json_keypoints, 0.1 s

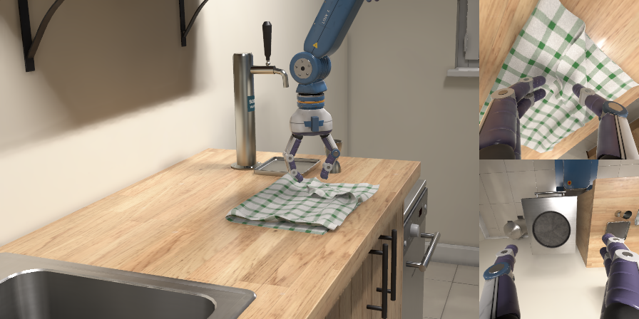R 533 -234 1334, 0 0 -100, 0 100 0, 126, tips 0 -75 146, 12 74 147, -12 74 147. L 526 348 960, 1 0 -100, -84 -53 0, 41, tips 0 29 146, 12 -28 147, -12 -28 147. Camera 76 1709 1340, 40 -88 -23, -91 -41 -4
{"right": {"points": [533.1, -233.7, 1453.8, 533.0, -306.8, 1333.7, 532.6, -160.7, 1333.8], "thumb": [0.0, -74.9, 145.6], "index": [11.5, 73.6, 146.7], "middle": [-11.5, 73.6, 146.7]}, "left": {"points": [525.0, 348.0, 1080.4, 500.0, 331.7, 960.3, 551.4, 364.2, 960.6], "thumb": [0.0, 29.4, 145.8], "index": [11.5, -28.4, 146.9], "middle": [-11.5, -28.5, 146.6]}}

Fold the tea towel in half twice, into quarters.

{"right": {"points": [532.9, -233.4, 1453.9, 532.8, -306.4, 1334.0, 532.4, -160.3, 1333.9]}, "left": {"points": [515.8, 354.5, 1076.9, 496.6, 338.9, 956.6, 537.8, 370.7, 957.2], "thumb": [0.0, 27.4, 145.8], "index": [11.5, -26.4, 146.9], "middle": [-11.5, -27.5, 146.6]}}
